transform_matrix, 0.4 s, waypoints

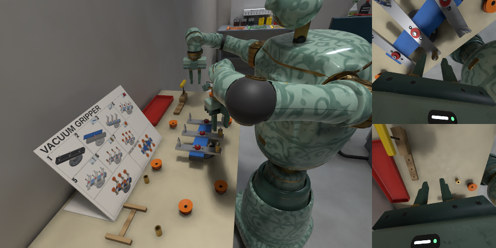R 358 -360 180, 1 -1 -100, -95 31 -1, 28. L 340 0 133, 0 -1 -100, -98 -17 0, 38. Base. Camera 545 597 566, -10 -83 -55, -98 17 -7
right matrix: -0.309 -0.951 0.006 0.358 -0.951 0.309 -0.008 -0.360 0.006 -0.008 -1.000 0.180; gripper: 0.028
left matrix: 0.175 -0.985 0.003 0.340 -0.985 -0.175 -0.014 0.000 0.014 0.000 -1.000 0.133; gripper: 0.038
base: 0.000 0.000 0.000

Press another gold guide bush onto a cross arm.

right matrix: -0.309 -0.951 0.006 0.358 -0.951 0.309 -0.008 -0.360 0.006 -0.009 -1.000 0.180
left matrix: 0.174 -0.985 0.000 0.387 -0.985 -0.174 -0.012 0.049 0.012 0.002 -1.000 0.165
